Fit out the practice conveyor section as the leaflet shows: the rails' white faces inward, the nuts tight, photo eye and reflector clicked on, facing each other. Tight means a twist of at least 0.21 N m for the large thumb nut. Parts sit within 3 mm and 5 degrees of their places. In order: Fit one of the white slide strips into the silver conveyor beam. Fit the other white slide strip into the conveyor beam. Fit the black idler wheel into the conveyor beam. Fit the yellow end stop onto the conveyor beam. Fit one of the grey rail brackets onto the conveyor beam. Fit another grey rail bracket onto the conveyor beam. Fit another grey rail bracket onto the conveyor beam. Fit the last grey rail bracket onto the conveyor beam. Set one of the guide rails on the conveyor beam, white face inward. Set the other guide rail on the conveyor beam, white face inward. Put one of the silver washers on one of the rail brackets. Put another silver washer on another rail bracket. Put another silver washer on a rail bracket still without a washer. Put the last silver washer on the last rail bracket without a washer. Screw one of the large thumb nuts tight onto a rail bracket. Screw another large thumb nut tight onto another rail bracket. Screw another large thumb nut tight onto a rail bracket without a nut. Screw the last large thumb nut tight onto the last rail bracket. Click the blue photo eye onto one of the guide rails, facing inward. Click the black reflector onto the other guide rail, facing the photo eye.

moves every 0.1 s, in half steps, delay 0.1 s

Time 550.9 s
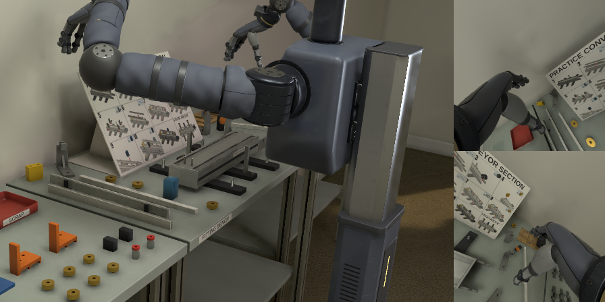C519 R524601759500600500415500553096t515488623i521606624m504606625r487607622l472604602e609601748 L424582660500600500585500447096t515512623i521394624m504394625r487393622l472396602e447572576

hold
R500494500 L500494500
R500480500e500482500 L500480500e500482500
R500464500e500464500 L500464500e500464500
R500452498e498456500 L500454498e500454500
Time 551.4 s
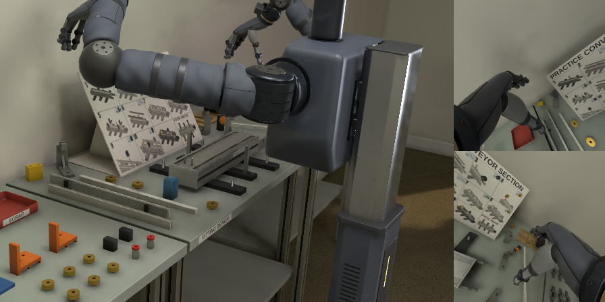C519 R524599759500600500415500553096t515488623i521606624m504606625r487607622l472604602e608600748 L424581660500600500585500447096t515512623i521394624m504394625r487393622l472396602e447570576

R502452498e498456502 L502452498e500454500
R500456500e498460500 L500456500e500458502
R500470500e506462498 L500470500e500466498
Re506480496 L500486500
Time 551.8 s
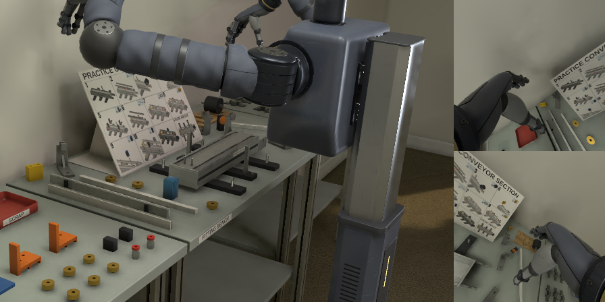C519 R524588759500600500415500553096t515488623i521606624m504606625r487607622l472604602e608590748 L424569660500600500585500447096t515512623i521394624m504394625r487393622l472396602e447561576

R500498500
hold
hold
hold
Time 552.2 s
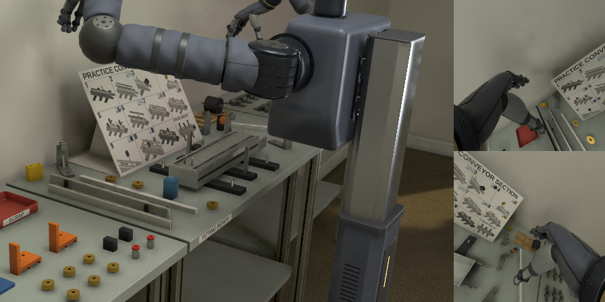C519 R524587759500600500415500553096t515488623i521606624m504606625r487607622l472604602e608588747 L424569660500600500585500447096t515512623i521394624m504394625r487393622l472396602e447558575

B499500501
B494500509
B484500525
L502498494 B473499543
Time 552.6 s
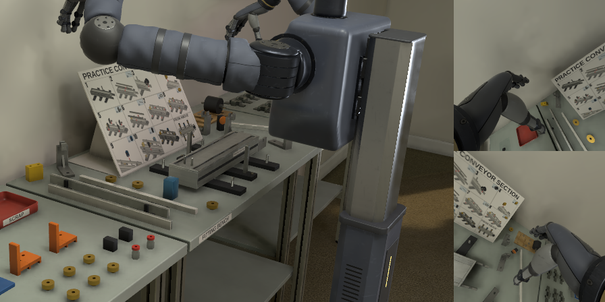C519 R523588758500600500414500551096t515488623i521606624m504606625r487607622l472604602e608588747 L424569657500600500586500449096t515512623i521394624m504394625r487393622l472396602e448558574

R504494490 L504496488 B464498557
L506494486 B459498564
R502496494 L504496492 B457498564
B460498560
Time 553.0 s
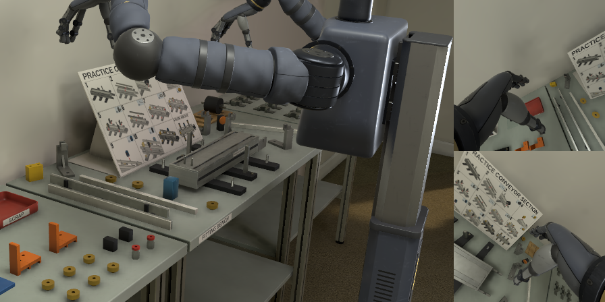C519 R513587738500600500407500536096t515488623i521606624m504606625r487607622l472604602e599588744 L433569622500600500593500464096t515512623i521394624m504394625r487393622l472396602e468558548

B467498551
B476499536
R496502504 L494504506 B487500518
B496500501
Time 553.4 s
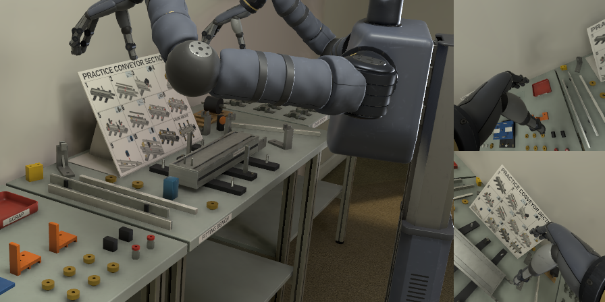C519 R508587723500600500403500523096t515488623i521606624m504606625r487607622l472604602e591588740 L445568597500600500597500477096t515512623i521394624m504394625r487393622l472396602e493558525

R496504506 L494502508 B501500485
R498504506 B501500471
R504500504 L502498506 B500500458
R508498502 B500500447
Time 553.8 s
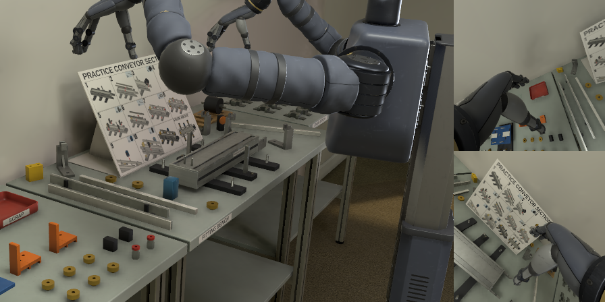C519 R514588729500600500404500528096t515488623i521606624m504606625r487607622l472604602e597588740 L444569607500600500596500472096t515512623i521394624m504394625r487393622l472396602e491558529

L506496502 B500500437
R502500502 B500500431
B500500427
B500500425
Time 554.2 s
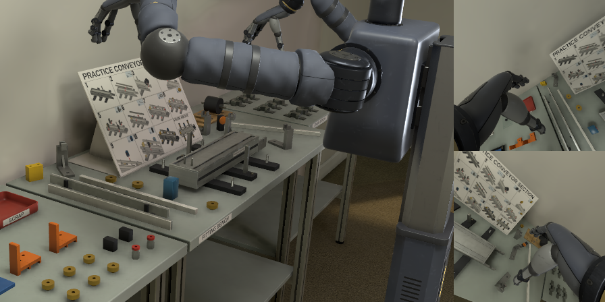C519 R541587743500600500411500546096t515488623i521606624m504606625r487607622l472604602e623588739 L449569637500600500589500454096t515512623i521394624m504394625r487393622l472396602e480558551

L502500500 B500500426
B500500431
B500500438
B500500446
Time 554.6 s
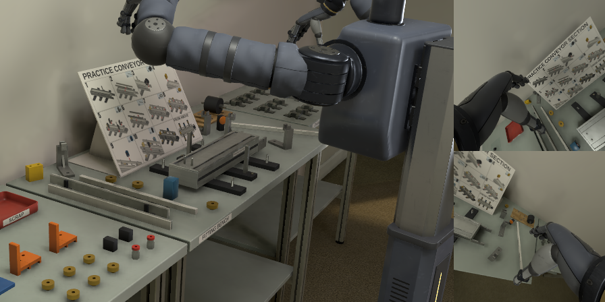C519 R574587753500600500423500564096t515488623i521606624m504606625r487607622l472604602e652588731 L461569669500600500577500436096t515512623i521394624m504394625r487393622l472396602e472558579

L496500496 B500500457
B500500470
R496498498 B500500485
R494498496 L496500494
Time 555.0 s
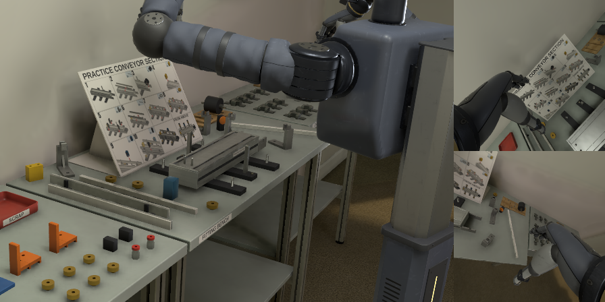C519 R592587755500600500431500573096t515488623i521606624m504606625r487607622l472604602e669588723 L469569685500600500569500427096t515512623i521394624m504394625r487393622l472396602e470558597

L496500496
R498500498
hold
hold
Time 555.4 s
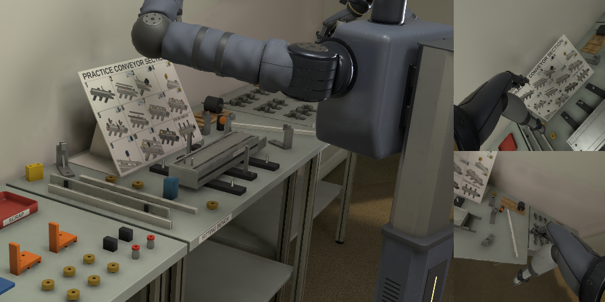C519 R591587755500600500431500573096t515488623i521606624m504606625r487607622l472604602e670588722 L469569685500600500569500427096t515512623i521394624m504394625r487393622l472396602e470558597

hold
hold
hold
hold
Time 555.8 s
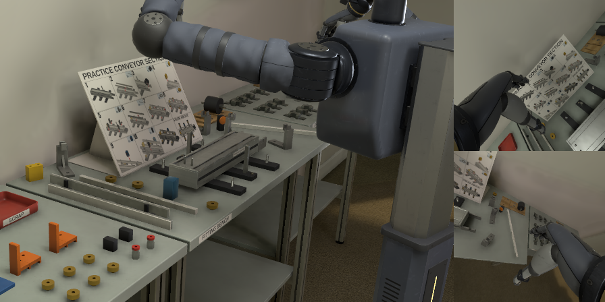C519 R591587755500600500431500573096t515488623i521606624m504606625r487607622l472604602e670588722 L469569685500600500569500427096t515512623i521394624m504394625r487393622l472396602e470558597

Li501500500r500508501l500502501
Li502500500m501500500r500538496l502520507
Li502500500m502500500r502563471l505552498
Lr502554450l507562471
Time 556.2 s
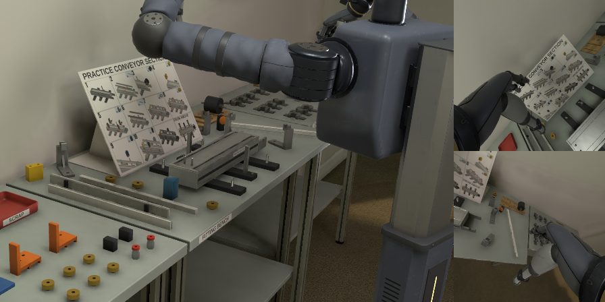C519 R591587755500600500431500573096t515488623i521606624m504606625r487607622l472604602e670588722 L469569685500600500569500427096t515512623i522395624m505394625r487419621l473408607e470558597

Lr502527451l505541452
Lr501505473
Ll500500485
Lr501500498l501500498
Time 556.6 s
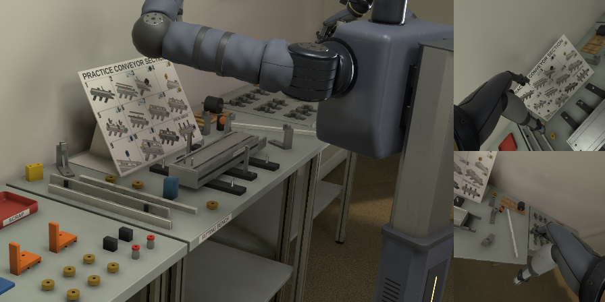C519 R591587755500600500431500573096t515488623i521606624m504606625r487607622l472604602e670588722 L469569685500600500569500427096t515512623i523394624m506394625r490460568l478461563e470558597

R508504496 L498510492500502500500r500500498l501500498
R520514490 L496526480500508500500l500499497
R534524483e539514471 L493544466500516500500l500500498
R549532477e529548463 L489558452500524500500l500500499
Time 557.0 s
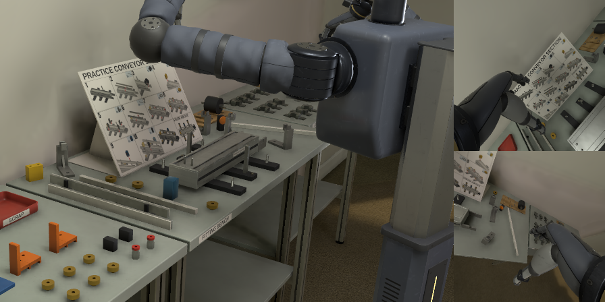C519 R594589754500600500431500573096t515488623i521606624m504606625r487607622l472604602e673587721 L469573682500600500566500425096t515512623i523394624m506394625r490460566l479461560e469560595

R557542475e521574454 L487570446500532500500
R563552473e523580440 L487580440500540500500
R563558475e519582432 L485584438500546498500r500499500
R550560479e511574436 L485584436500550498500
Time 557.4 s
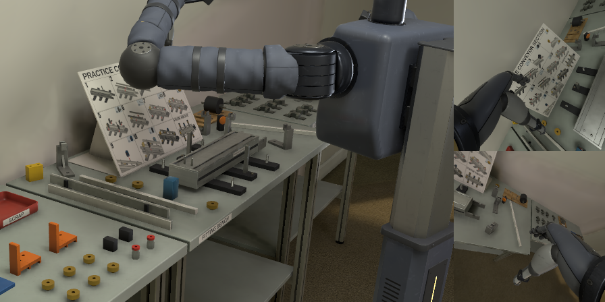C519 R606599749499600500431499573096t515488623i521606624m504606625r487607622l472604602e679601710 L466589670500600500544500410096t515512623i523394624m506394625r490460566l479461560e466570577

R532556487 L485584436500552500500
R516546494 L485584438500552500500
R506534498 L485584440500554498500t500495501i501509501m500506500
L485586440500552498500t500488501i501515501m500512500
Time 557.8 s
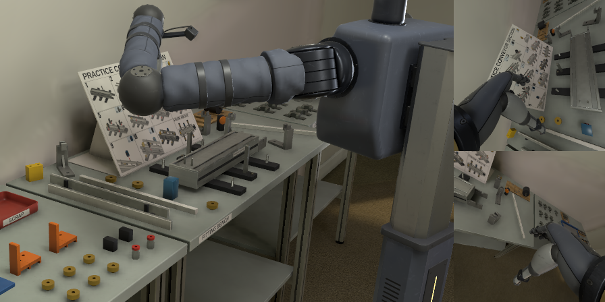C519 R613610746500600500431500573096t515488623i521606624m504606625r487607622l472604602e680614698 L463607657500600500506500400096t515512623i523395624m506394625r490460566l479461560e469578558

R500504500 L485588440500550500500i500514500m500512500
L487592440500546500500t500487500i500511500m500512500
L487596444500540500500t500487500i500512500m500512500
L487604452500532500500t500486500i500513500m500512500
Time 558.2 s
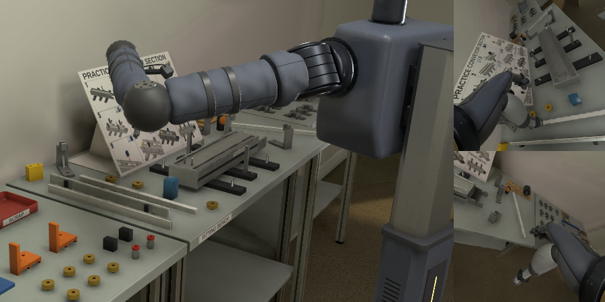C519 R613611746500600500431500573096t515488623i521606624m504606625r487607622l472604602e680616697 L460626644500600500471500404071t515497624i524413625m506409625r490460566l479461560e473582547

L491604460500526500500t500487500i500512500m500512500e508518490
L495596472500518502500t500489500i500512500m500512500
L496582484500510502500t500490500i500505500m500512500
L500564492500506500500t500491500i500505500m500505500
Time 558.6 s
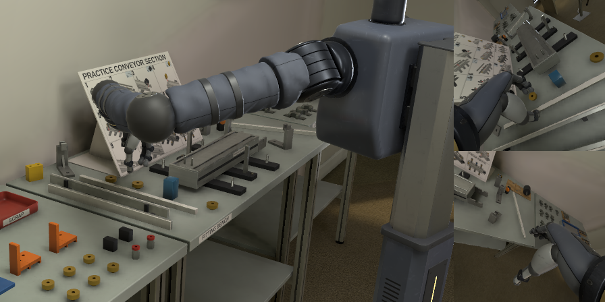C519 R613611746500600500431500573096t515488623i521606624m504606625r487607622l472604602e680616697 L458648636500600500455500411040t515482624i524428625m506425625r490460566l479461560e475587544

L500542496t500498500m500505500
L500520500t500497500
L500506500t500497499i500502499m500504499l500500499
Lt499500500i500501500m500501500
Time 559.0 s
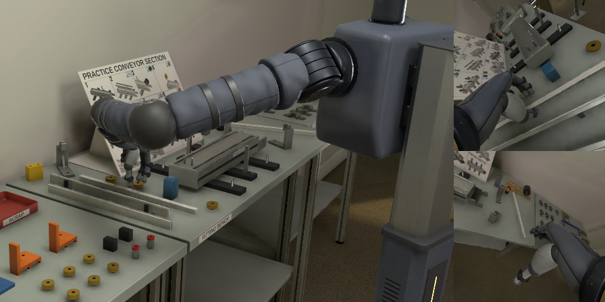C519 R613611746500600500431500573096t515488623i521606624m504606625r487607622l472604602e680616697 L458656635500600500453500411030t515476624i524431625m506431625r490460566l479461560e475590545

Lt500497500i500502500m500502500
L500502500t501492499i499504500m500504499r500500498l501500498
L496514496500502500500t500499500i500499500m500499500r500500501l501500500
L496526494t500502500r500500501l500500501
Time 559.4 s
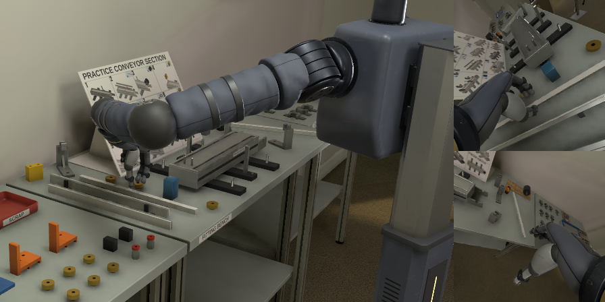C519 R613611746500600500431500573096t515488623i521606624m504606625r487607622l472604602e680616697 L458656635500600500453500412021t516471624i523435625m506434625r490460565l479461558e475590545

L496526494498502500500r500500501
L498520496
L498512498
L500506500t500496500i500505500m500505500
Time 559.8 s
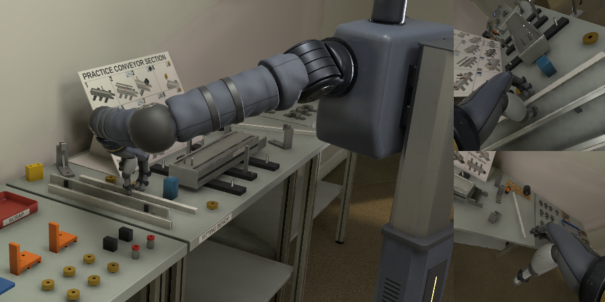C519 R613611746500600500431500573096t515488623i521606624m504606625r487607622l472604602e680616697 L457661634500600499452499412028t515474624i524432625m506431625r490460566l478461560e476592546

L502504502
L502506504i500505500m500505500
L504504504t500497500i500505500m500505500
L504500504t500497500i500505500m500505500
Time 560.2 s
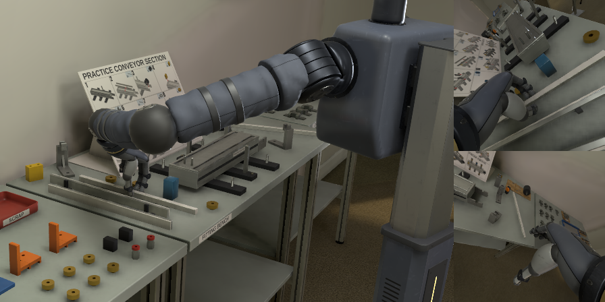C519 R613611746500600500431500573096t515488623i521606624m504606625r487607622l472604602e680616697 L457663635500600499452499412019t515470624i524437625m506437625r490460566l478461560e476593547

Li500505500m500505500
L500500502t500497500i500505500m500505500
Lt500497500i500505500m500505500
Lt500499500i500506500m500505500
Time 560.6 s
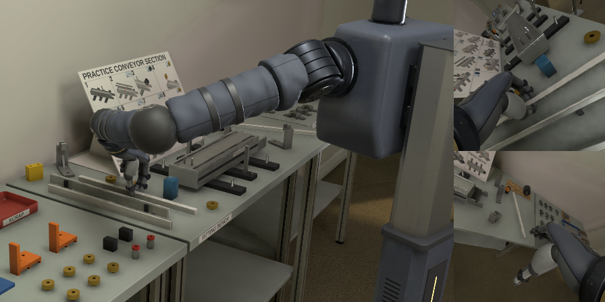C519 R613611746500600500431500573096t515488623i521606624m504606625r487607622l472604602e680616697 L458663635500600499452499412011t515468624i524442626m506442625r490460566l478461560e476593547

Lt500498499i499502499m500501499
Lt500493498i499502498m500502498r500500498l501500498
Lt501488497i499503498m500502498r500500497
Lt501489497m500503498r500500497l501499497
